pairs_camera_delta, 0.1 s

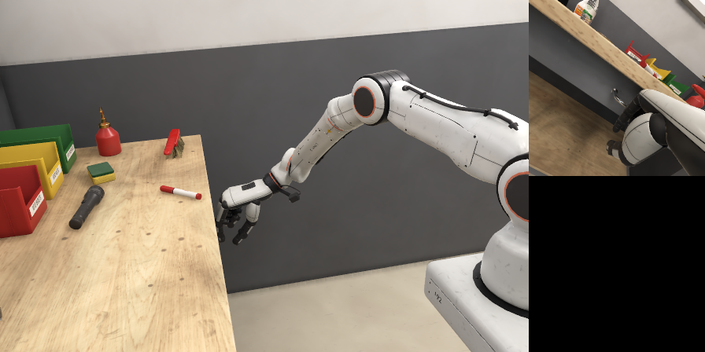R -102 182 1272, -28 90 33, -95 -20 -25, 8, tips 21 46 176, 22 87 178, 11 63 107, -14 57 94, -31 56 85. Camera 669, -6 -91 -40

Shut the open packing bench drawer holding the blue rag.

position x=-14 y=+1 z=-2 rotation rx=+0.2 ry=-0.1 rz=+0.1 grip=+1 thumb thumb_x=+0 thumb_y=+0 thumb_z=+0 index index_x=+0 index_y=+0 index_z=+0 middle middle_x=-1 middle_y=+1 middle_z=+0 ring ring_x=+0 ring_y=+0 ring_z=+0 little little_x=+0 little_y=+0 little_z=+0
